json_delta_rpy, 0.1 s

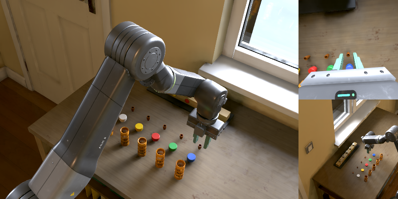R 610 -148 36, -1 0 -100, 1 -100 0, 30. Base. Camera -86 -402 940, 59 40 -70, 59 -81 3

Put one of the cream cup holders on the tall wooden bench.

{"arm": {"position": {"x": 6.6, "y": 1.2, "z": 6.7}}}
